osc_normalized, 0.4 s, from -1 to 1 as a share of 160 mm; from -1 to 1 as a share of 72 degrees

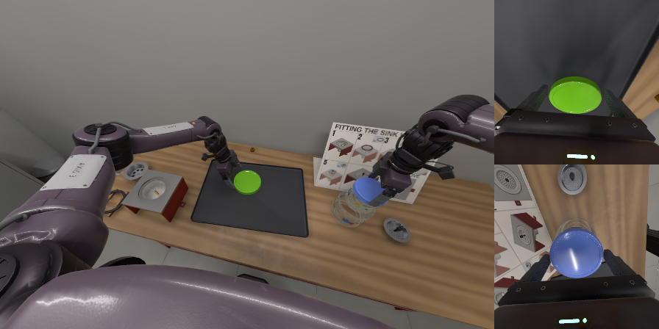R 505 -330 206, 1 0 -100, -98 18 -1, 105. L 562 171 47, 0 -34 -94, 100 0 0, 110. Base. Camera 132 16 681, 62 14 -77, 22 -97 0

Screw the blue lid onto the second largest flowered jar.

[0.005, -0.005, -0.317, 0.000, 0.000, 0.000, -0.74, 0.000, 0.000, 0.000, 0.000, 0.000, 0.000, -1.00, 0.000, 0.000, 0.000]
